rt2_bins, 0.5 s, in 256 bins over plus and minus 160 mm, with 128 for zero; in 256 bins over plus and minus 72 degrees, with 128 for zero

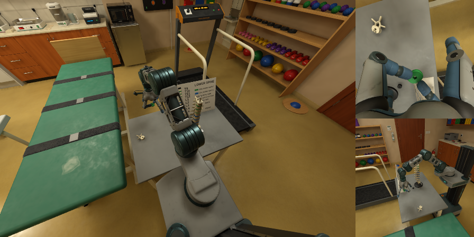R 693 75 188, 1 0 -100, 53 -85 0, 21, tips 0 -19 127, 102 0 154, 0 20 126, -102 0 153. Base. Head -22 52. Camera 10 135 855, 58 -23 -78, -37 -93 0

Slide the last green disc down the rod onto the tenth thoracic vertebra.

0 110 113 215 128 128 152 227 128 128 128 128 128 128 128 128 128 128 128 128 128 128 128 128 128
